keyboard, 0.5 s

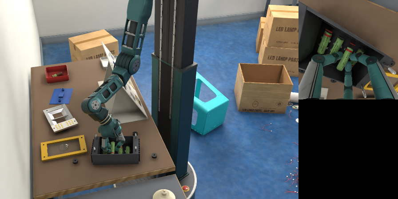R -171 1076 1122, -2 100 -4, -100 -2 -3, 19, tips 0 -25 152, 12 7 151, -13 8 150. Base. Camera 1117, 0 58 81, 100 0 0

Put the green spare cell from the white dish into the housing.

> r24 x2 thumb 0 2 0
